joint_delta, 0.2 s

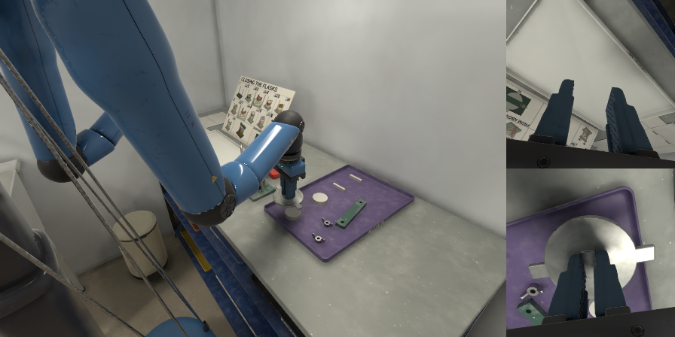R joints -15 11 89 1 -97 29, 498 -102 90, 4 3 -100, 25 97 4, 13. L joints 20 -15 131 0 -92 7, 399 331 189, 39 14 -91, -44 89 -6, 35. Torso joints 842. Base. Camera -2 -529 580, 56 65 -52, 73 -68 -6

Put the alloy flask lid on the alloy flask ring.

R468463598511491641487 B500500500
